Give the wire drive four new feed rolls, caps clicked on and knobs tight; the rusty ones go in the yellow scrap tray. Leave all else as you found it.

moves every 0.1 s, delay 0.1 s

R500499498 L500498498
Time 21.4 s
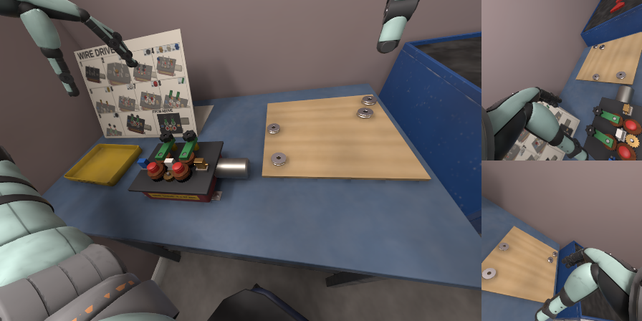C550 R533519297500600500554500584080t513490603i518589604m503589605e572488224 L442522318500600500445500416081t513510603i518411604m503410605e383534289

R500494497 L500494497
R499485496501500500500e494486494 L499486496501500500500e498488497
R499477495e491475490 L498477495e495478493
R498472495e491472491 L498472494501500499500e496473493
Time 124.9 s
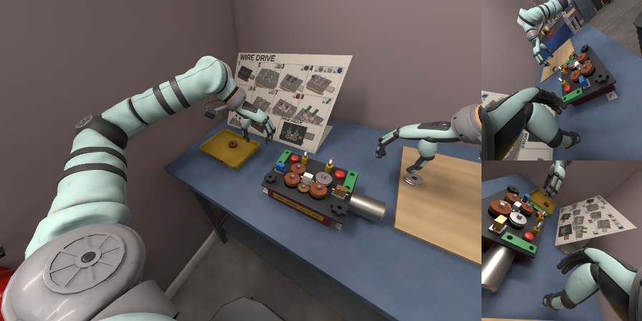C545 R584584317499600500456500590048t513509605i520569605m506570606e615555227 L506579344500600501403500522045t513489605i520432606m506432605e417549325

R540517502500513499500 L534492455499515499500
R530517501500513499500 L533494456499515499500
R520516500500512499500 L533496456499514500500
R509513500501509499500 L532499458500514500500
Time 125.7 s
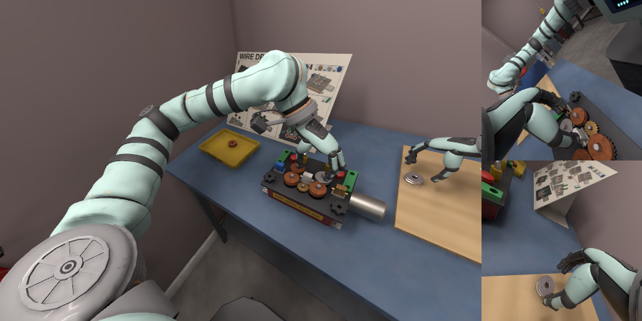C546 R604596318499600500485500599048t513509605i520569605m506570606e617560223 L533578309500600500422500563045t513489605i520432606m506432605e447553334

L503506494500507499500
L500503497500503499500
L499500499
hold
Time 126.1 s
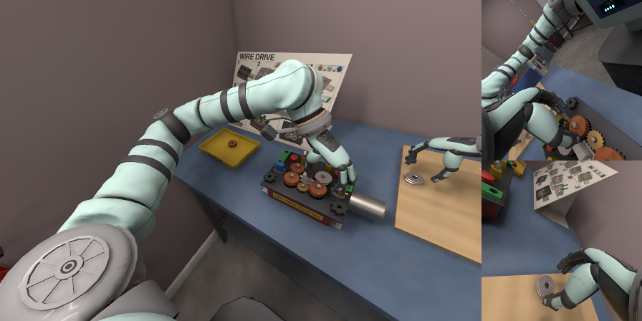C546 R604596318500600500485500599048t513509605i520569605m506570606e617560222 L536581305500600500430500571045t513489605i520432606m506432605e452555334

R499499499
hold
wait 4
R499498500 L498499500
hold
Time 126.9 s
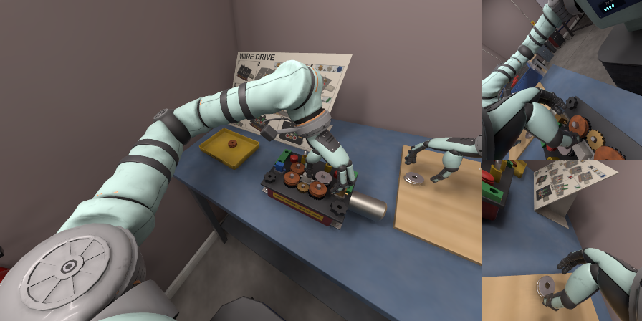C546 R604596318500600500485500599048t513509605i520569605m506570606e617560222 L536581305500600500430500571045t513489605i520432606m506432605e452555334

hold
hold
R499503499 L499503499500501500500
R499508500500501499500 L498507500
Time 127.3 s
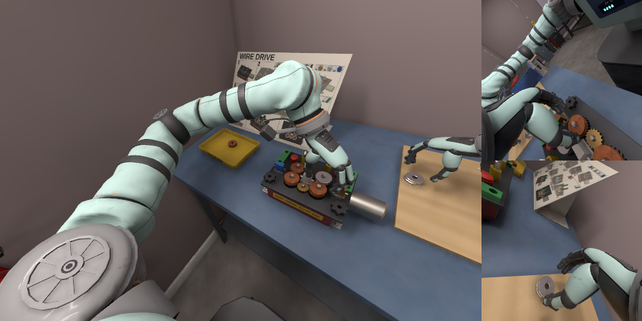C546 R604596318500600500485500599048t513509605i520569605m506570606e617560223 L535581305500600500430500571045t513489605i520432606m506432605e451556334

R499512500 L498510500
R499514500 L499512499
R499511499 L500510499
R499507498 L499507499
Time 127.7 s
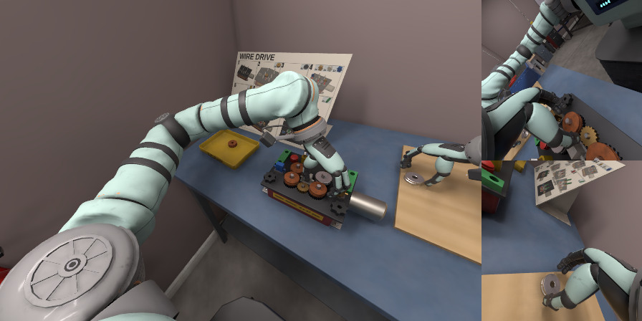C546 R604602319500600500486500599048t513509605i520569605m506570606e616563223 L535586305500600500430500572045t513489605i520432606m506432605e451559333

R500503498 L499503499
hold
hold
hold
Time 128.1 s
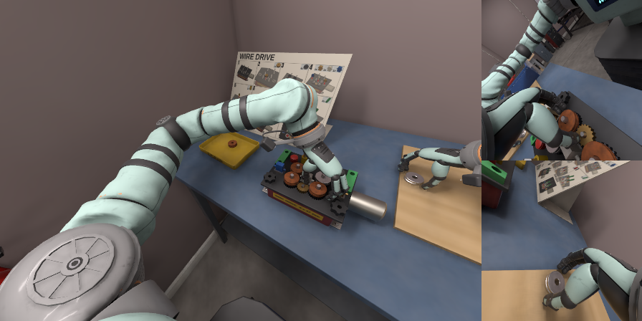C546 R604604318500600500486500599048t513509605i520569605m506570606e616564223 L535588305500600500430500572045t513489605i520432606m506432605e450560333

Rt500506500i500495500m500494500 Lt500494500i500505500m500505500
hold
Ri500495500m500494500 Li500505500m500505500
Rt500505500i500495500m500494500 Lt500495500i499506500m500505500
Ri500495500m500494500 Li500506500m500505500
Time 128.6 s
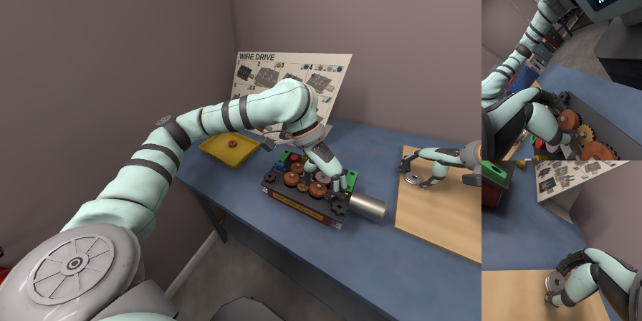C546 R604604318500600500486500599038t513514605i520564606m506564606e616564223 L535588305500600500430500572035t513484605i520437606m506438605e450560333

Rt500504500i500494500m500494500 Lt500501500i500504500m500501500
Rt500499500i500494500m500499499 Lt500492499i499504499m500503499
Rt500501500i500499500m500498499 Lt501484496i499507498m500506497
Rt501510498i499497499m499495498 Lt502478494i499509497m499509497
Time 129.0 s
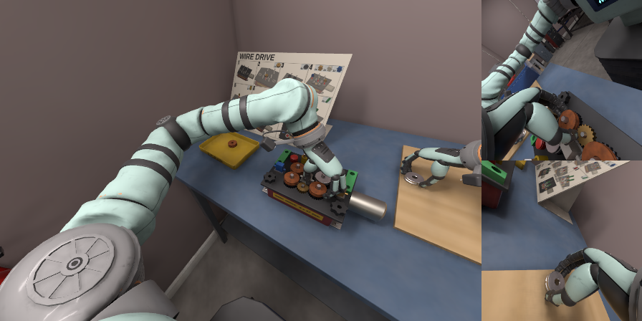C546 R604604318500600500486500599033t513514605i520559606m506560606e616564223 L535588305500600500430500572032t513484605i520440606m506439605e450560333

Rt501517497i499495499m499492498 Li499510497
R499497499t501517496i499494498 L499496499t501479494i498512497m499510497
R499495499i499493499m500491498 L499492499t501486497i499509498m500507498
R499493499i499493498m500491497 L499486499
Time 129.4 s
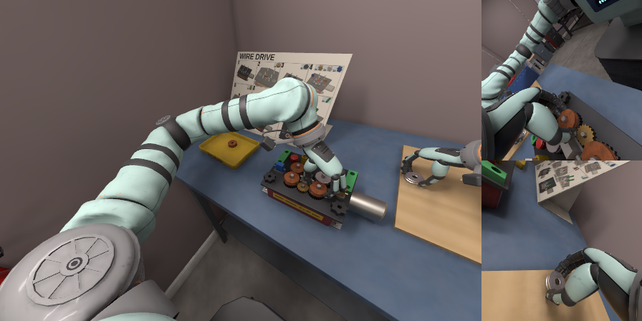C546 R604604318500600500486500599030t513517604i520559605m505560606e616564222 L535587305500600500430500572030t513482604i520439605m505440605e450560333

R499490499 L499481499
R498485499500498500500 L495478503500498500500t501484496m500508498
R496480499500495500500t501516497i499492498m500491497 L487478511499495500500t501482496i498510498m500509498
R489474497500491500500t501518496m500490497 L477483521500491500500t501480495i498511498m500510497
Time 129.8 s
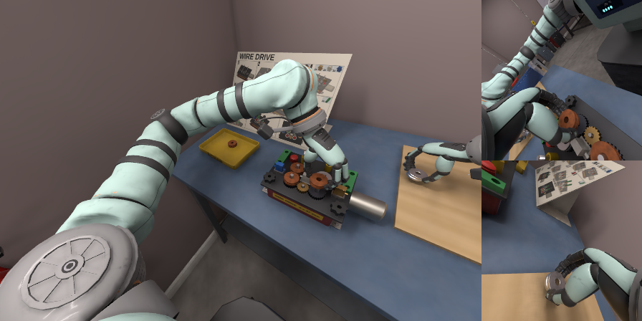C546 R604599318500600500483500599030t513516604i520559605m505559606e616562223 L533580307500600500429500570030t513482604i521440605m505440605e450555334

R480469496500487500500t501521495i499491498m500489496 L468490530500488500500i498512498
R470468494500485500500 L462495535500486500500t501479494
R461469492500484500500 L460499537500485501500
R457473491500484501500i499490497 L461501537500486501500
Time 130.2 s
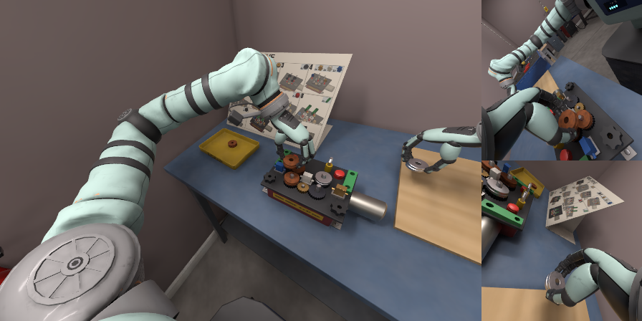C546 R594587316501600500464500593029t513517604i520558605m506559606e616557224 L519576321500600500417501555030t513482604i520440606m505440605e434552332

R455478490500485501500 L462503536500486500500
R453481490500485500500 L463505536500485500500
R451484490499484500500 L462506536501485501500
R451486490499484501500 L462508536501486501500e475492485
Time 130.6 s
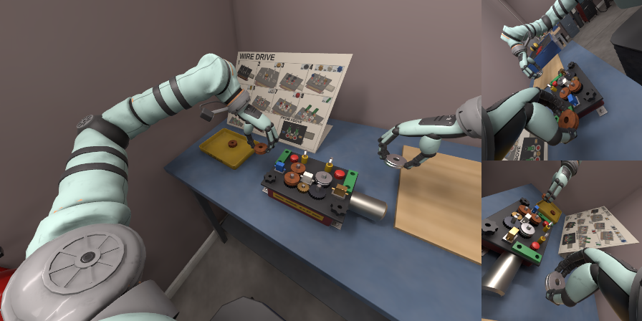C546 R574578313501600501443500582029t512517604i520558605m506559605e615553228 L503579338501600499406501535029t512482604i520440606m505440605e416550325

R451488490500484501500e489494517 L463509535500486501500e479492486
R451492489500484501500 L463510535500485501500e484494488
R450494489500484501500 L463512534501485501500
R454498489500485501500 L466515532501486500500
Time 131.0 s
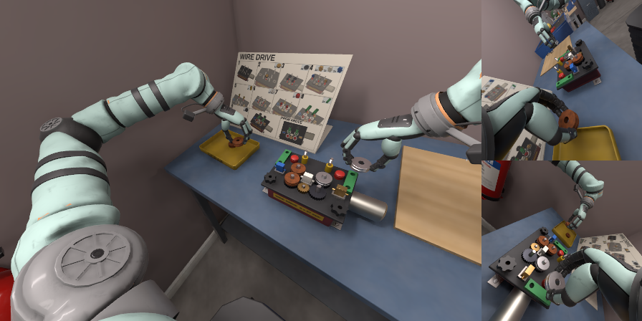C546 R552574309500600500425500566029t512517604i520558605m506559605e610550235 L486584354500600499401500513029t512482604i520440606m505440605e406546318

R460501491500485500500 L469517530501486500500
R470505493500487500500 L474518524501486501500
R481507495500490501500 L481518517500486501500
R491508496500494501500 L489515510500487501500
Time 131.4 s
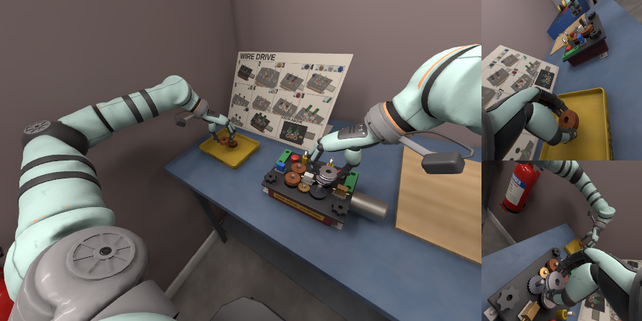C546 R537576306500600500413500549029t512517604i520558605m506559605e605551243 L474592367500600499400500492029t512482604i520440606m505440605e401545314

R497507497 L496510503501491500500
R500504498 L499504499501495500500
R500501498
hold
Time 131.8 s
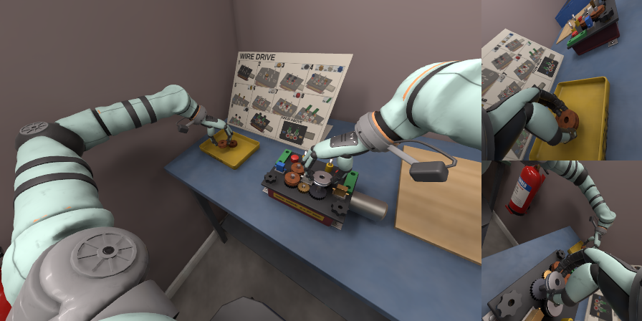C546 R535579305500600500411500546029t512517604i520558605m506559605e603554244 L471597369500600500402500480029t512482604i520440606m505440605e399545313

hold
Lt503480495i499512497
hold
hold
hold
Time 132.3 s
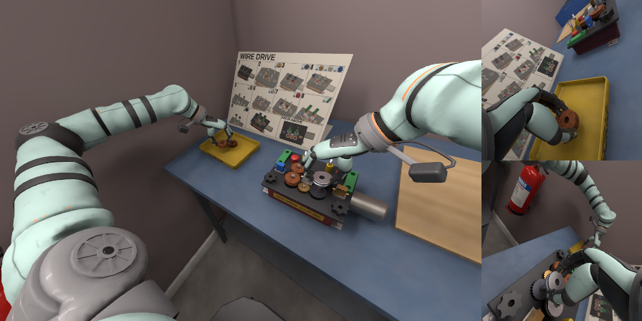C546 R535579305500600500411500546029t512517604i520558605m506559605e603554244 L471597369500600500402500480029t513482605i520440606m505440605e399545313

hold
R501498498t502522494i498491498 L501498498500499500500
hold
R501498498 L501497498
hold
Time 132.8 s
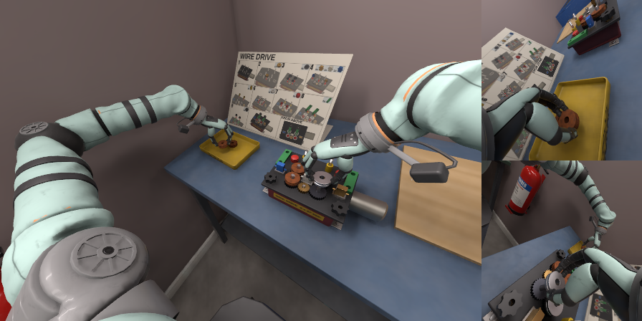C546 R535579305500600500411500546029t512517604i520558605m506559605e604554244 L472597369500600499402500479029t513482605i521440606m505441605e399545313

L500498498
L500499498
R500500497 L500503498501501500500
R500502497 L500508498
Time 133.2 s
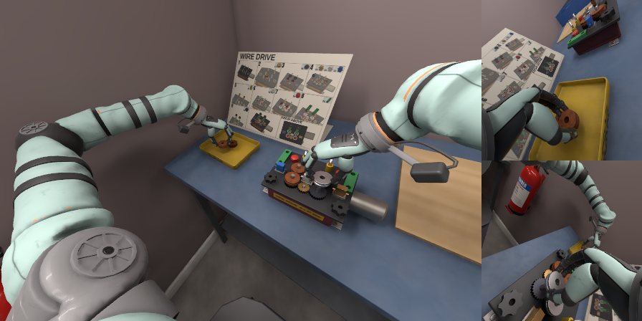C546 R535579305500600500411500546029t512517604i520558605m506559605e604554244 L472597369500600500402500479029t513482605i521440606m505441605e399545313

R500505498 L500512498
R500508498 L500515498
R500509498 L500512499
R500507498 L500508499
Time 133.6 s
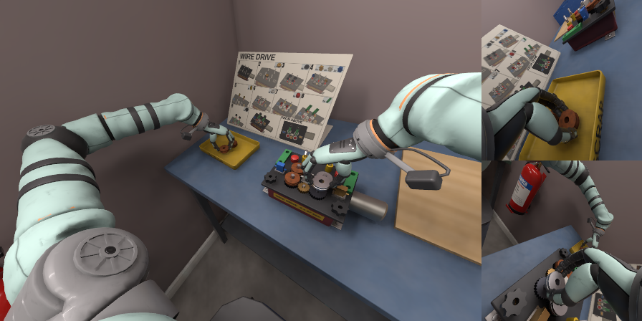C546 R535582305500600500411500546029t512517604i520558605m506559605e604556244 L472604369500600500402500480029t513482605i521440606m505441605e399547313

R500503498 L500503498
hold
hold
hold
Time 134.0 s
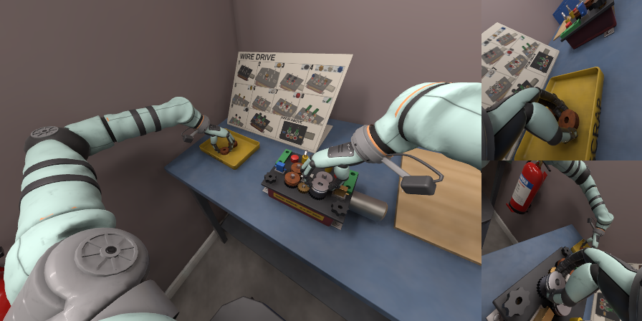C546 R535584305500600500411500546029t512517604i520558605m506559605e604558243 L472605369500600500402500480029t513482605i521440606m505441605e400548313

R501501498
R501503498
R500505499
R500506499
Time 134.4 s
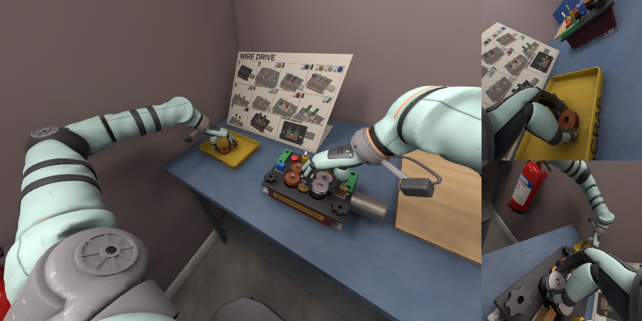C546 R535586305500600500411500546029t513517604i520558605m506559606e604558243 L472605369500600500402500480029t513482605i521440606m505441605e400548313

R500505499
R500503498
R501501498
hold
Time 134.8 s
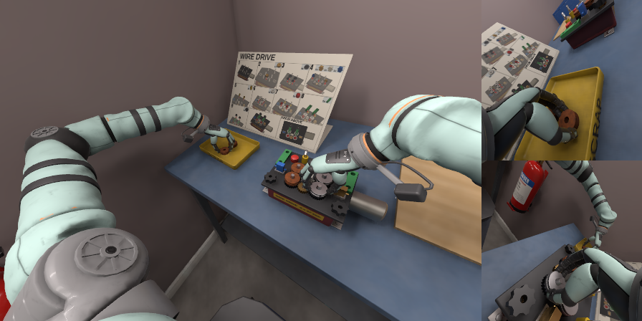C546 R535588305500600500411500546029t513517604i520558605m506559605e604560243 L472605369500600500402500480029t513482605i520440606m505441605e400548313

hold
R500499499t502516496i499493498m500491497 Lt501484496i499509498m500507498
Rt500505499i500497499m500497499 Lt500494499i499503499m500502499
Rt500499500i500501500m500501500 Lt500501500i500499500m500499500
Rt500499500i500502500m500501500 Lt500501500i500499500m500499500
Rt500499500i500502500m500502500 Lt500502500i500498500m500498500
Rt500498500i500502500m500502500 Lt500502500i500498500m500498500
Rt500495500i500506500m500507500 Lt500505500i500494500m500494500
Rt500492500i500508500m500508500 Lt500505500i500494500m500494500
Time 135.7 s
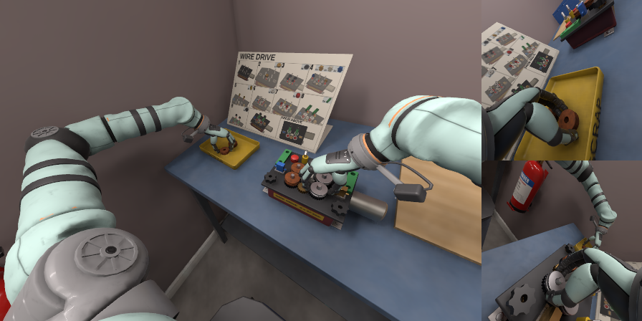C546 R535588305500600500411500546034t513514604i520561605m506562606e604560243 L472605369500600500402500480035t513485605i521437606m505438605e400548313

Rt500495500i500507500 Lt500503500m500494500
Rt500498500m500507500 Li499499500
Rm500507500 Lm500499500
Rm500506500
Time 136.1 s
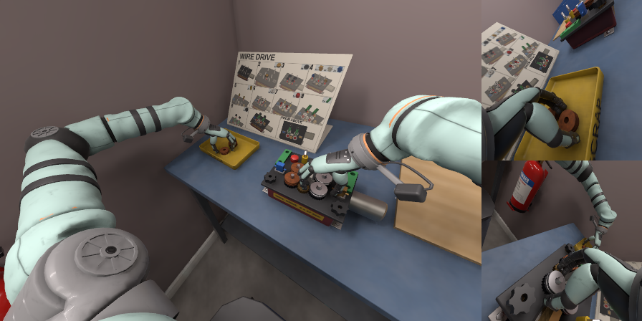C546 R535588305500600500411500546047t512508604i520569605m505567605e604560243 L472605369500600500402500480045t513489605i520432606m506432605e399548313

R500498498
R500495498m501505500 L500494498
R499491498 L500489498
R500487498m501502500 L500484499
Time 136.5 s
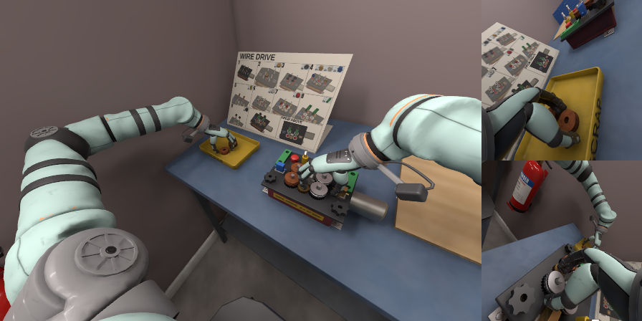C546 R535588305500600500411500546049t512508604i520569605m505571605e604560243 L472605369500600500402500480045t513489605i520432606m506432605e399547313

R502483498m500498500 L501479498
R510481498500503500500m500497500 L505475495500503500500
R521481496500507500500m500497500 L511472490500506500500
R536484494500510500500 L521471481500509500500
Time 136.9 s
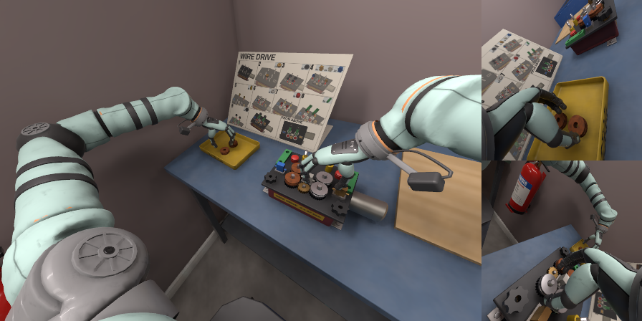C546 R537581305500600500412500548049t512508604i520569605m506572605e605556242 L473597368500600500402500482045t513489605i520433606m506432605e400545313

R547488493500513500500 L530471474500511500500
R553492493500514500500 L536475470500512500500
R554496493499514499500e510500484 L537480468500512500500e517505514
R553498493499514499500e515499471 L537484468500512500500e520505516
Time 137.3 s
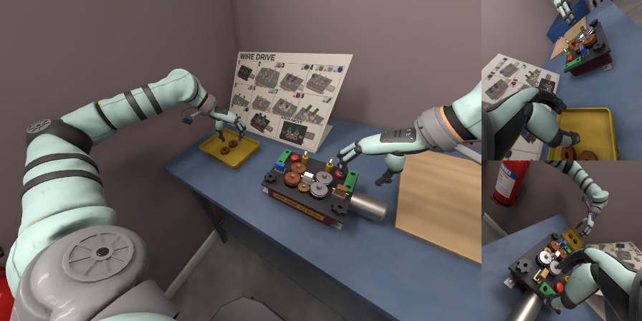C546 R556576303499600500423499563048t512508604i520569605m506570605e613552230 L485585358500600501400500497045t513489605i520433606m506432605e403545316

R553500493501514500500e514496468 L538486468499512499500
R554500493501514500500 L539488467499512499500
R554501492500514500500 L539490466500512500500
R553504492499514499500 L539492466500512500500
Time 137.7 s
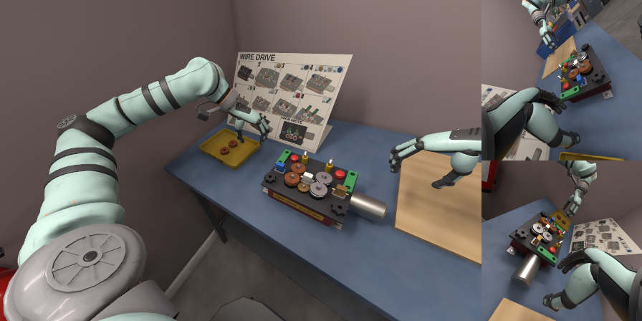C545 R580577300499600500438499578048t512508604i520569605m506570605e619552217 L501580344500600500401500516045t513489605i520433606m506432605e412547323

R553504493500514499500 L539494467500512499500
R553504494500514499500 L537497469500512499500
R553504493500514499500 L534500471499512499500
R552505493500514499500 L527504476499512500500
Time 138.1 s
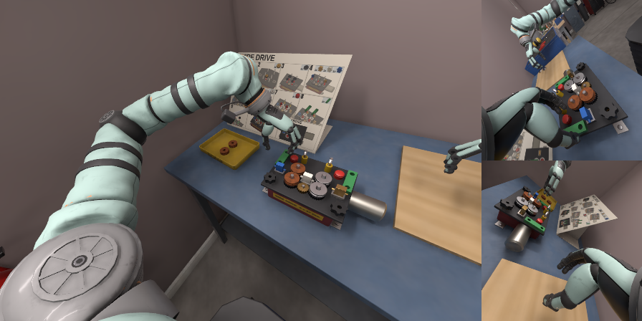C545 R604579297500600500456500590048t512508604i520569605m506570605e622552207 L519578330500600501406499534045t513489605i520433606m506432605e427551330

R551507493500514500500 L519506482500511500500
R551508494500514499500 L510507490500509499500
R551509494500514499500 L503506496500506499500
R551509494500514499500
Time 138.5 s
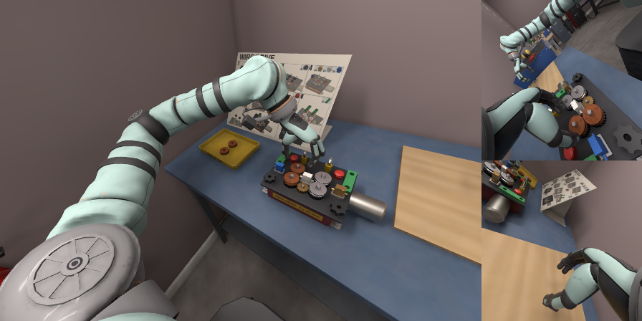C545 R627583295499600499477500597048t512508604i520569605m506570605e622554202 L528581322500600500413499549045t513489605i520433606m506432605e438554333

R550511494500514499500 L499500499
R546514494500514499500
R542515495500514499500
R533515496500514498500
